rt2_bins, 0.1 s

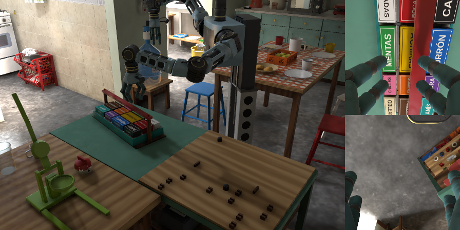R 385 -261 304, 0 0 -100, 0 100 0, 112, tips 19 -66 131, 19 66 131, -19 66 131, -19 -66 131. L 572 298 167, 1 0 -100, 87 49 1, 38, tips 19 27 131, 19 -27 131, -19 -27 131, -19 27 131. Base. Camera 634 1721 779, -15 -88 -45, -98 18 -2

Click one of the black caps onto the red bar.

0 128 128 128 128 128 128 0 128 128 128 128 128 128 128 128 128 128 128 128 111 139 124 128 128 130 169 128 128 128 128 128 128 128 128 128 128 128 128 128 128 128
